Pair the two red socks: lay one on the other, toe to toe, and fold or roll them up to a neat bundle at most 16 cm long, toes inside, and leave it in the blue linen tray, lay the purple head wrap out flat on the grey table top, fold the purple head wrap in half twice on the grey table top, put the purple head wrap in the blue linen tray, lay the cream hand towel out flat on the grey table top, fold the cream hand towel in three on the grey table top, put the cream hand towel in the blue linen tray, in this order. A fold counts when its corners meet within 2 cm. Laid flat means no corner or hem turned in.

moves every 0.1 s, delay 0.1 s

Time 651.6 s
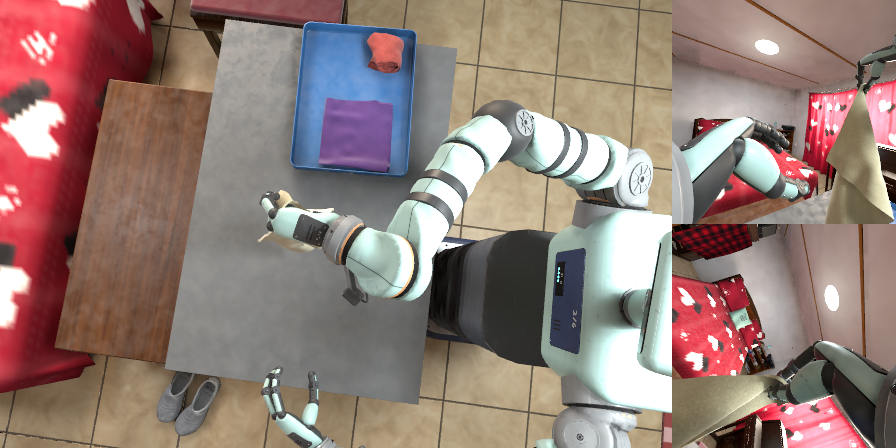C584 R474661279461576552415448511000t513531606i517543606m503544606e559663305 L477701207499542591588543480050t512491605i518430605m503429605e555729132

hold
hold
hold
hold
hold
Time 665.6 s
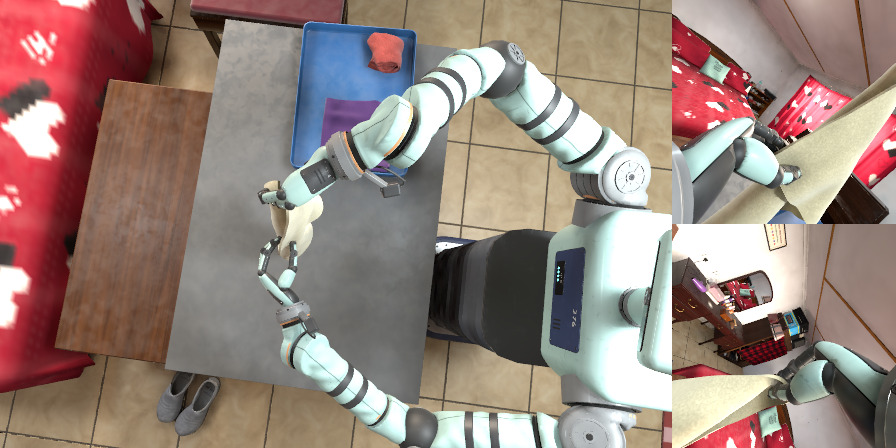C584 R471661280434575501439448441000t513531606i517544606m503543606e563676335 L471715265530504595595500470011t513473605i518449605m503450606e538734174

L502498500t500495500i500505500m500506500
Lt500495500i500506500m500506500
Lt500494500i500506500m500506500
Lt500493499i500507499m500506499
L503498500t500493499i500508498m500506499
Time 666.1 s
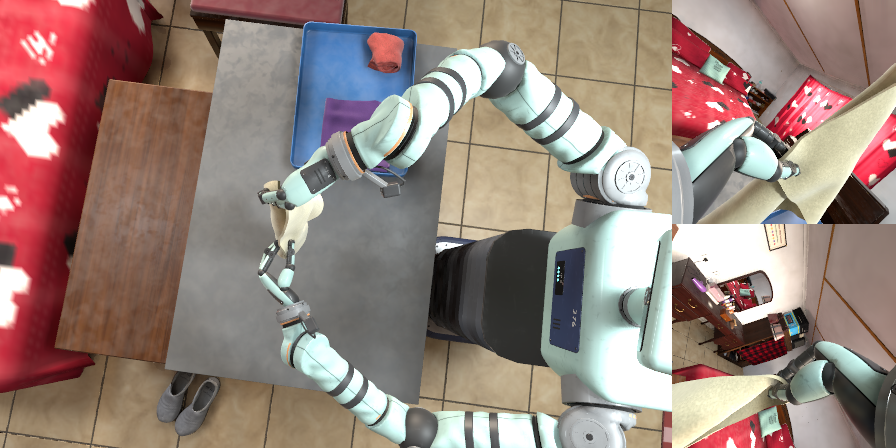C584 R471661280434575501439448441000t513531606i517544606m503543606e563676335 L471715266530504595595500470002t513470606i518455606m503457607e538734174

Lt500490497i499507498m500504498
L502498499t501484495i499509497m501506497
Lt501479493i498512495m501508495
Lm501508496
hold
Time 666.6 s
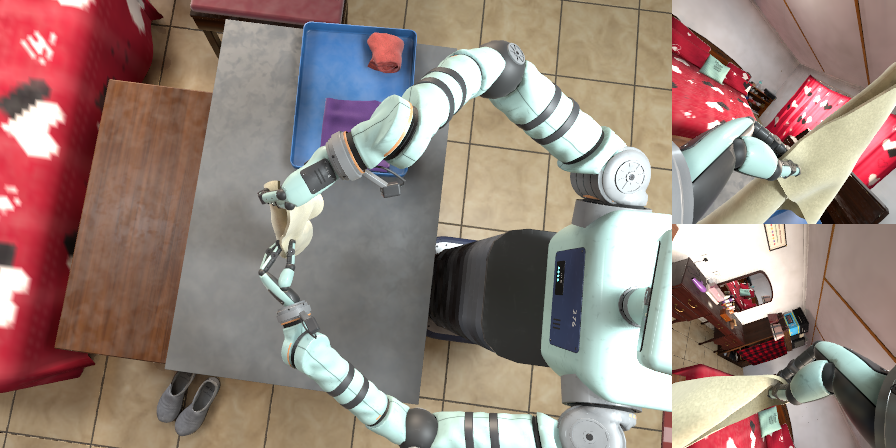C584 R471661280434575501439448441000t513531606i517544606m503543606e563676335 L471715266530504595595500470000t512470606i517456606m503457607e538734174

hold
hold
hold
hold
hold
